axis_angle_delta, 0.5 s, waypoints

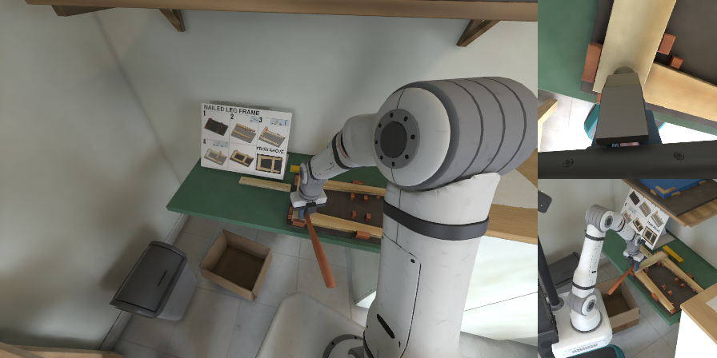R 401 266 887, -1 -1 -100, 63 -78 0, 16. Base. Head 29 47. Camera -7 189 1508, 60 33 -73, 49 -87 0

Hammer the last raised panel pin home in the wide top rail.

position: 0.0 0.4 -1.3; rotation: -0.46 0.88 -0.14 0.8; gripper: 0.0
base: 0.0 0.0 0.0
head: 0.1 0.0
